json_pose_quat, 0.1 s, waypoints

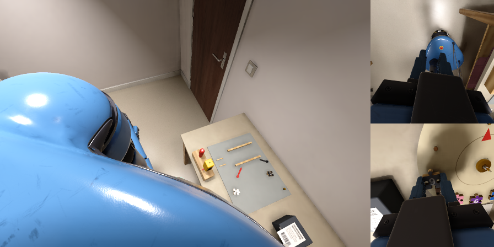R 212 -686 69, 0 0 -100, -63 -78 0, 32. L 220 472 204, 0 0 -100, 64 -77 0, 26. Base. Camera 89 36 948, 45 27 -85, 52 -86 0
{"right": {"position": [0.212, -0.686, 0.069], "rotation": [0.002, 0.943, -0.334, -0.001], "gripper": 0.032}, "left": {"position": [0.220, 0.472, 0.204], "rotation": [0.001, 0.940, 0.341, 0.000], "gripper": 0.026}, "base": [0.000, 0.000, 0.000]}

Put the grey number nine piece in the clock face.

{"right": {"position": [0.211, -0.687, 0.048], "rotation": [0.001, 0.944, -0.331, -0.001], "gripper": 0.022}, "left": {"position": [0.219, 0.471, 0.205]}}
